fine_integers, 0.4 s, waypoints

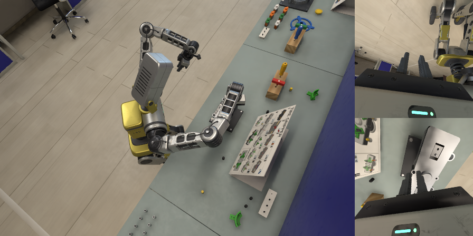R 512 -83 136, 0 0 -100, -96 27 0, 15. L 273 319 144, -51 13 -85, -25 -97 0, 26. Base. Camera 196 -696 1316, -1 48 -88, 97 -22 -13
51232,-8272,13604,-19034,24972,-48,1464,27278,31892,14397,-29340,3786,8329,2570,0,0,0

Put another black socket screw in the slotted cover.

51253,-8293,15637,-19128,24903,-63,3025,27279,31891,14389,-29360,3664,8354,2570,1,-4,-3
